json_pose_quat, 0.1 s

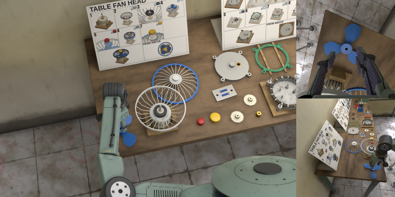R 638 283 91, 0 0 -100, 94 35 0, 52. Base. Camera -34 299 1488, 47 -9 -88, -22 -97 -2
{"arm": {"position": [0.638, 0.283, 0.091], "rotation": [0.001, -0.569, -0.822, 0.002], "gripper": 0.052}, "base": [0.000, 0.000, 0.000]}

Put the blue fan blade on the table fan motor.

{"arm": {"position": [0.638, 0.283, 0.086], "rotation": [-0.001, -0.506, -0.862, 0.000]}}
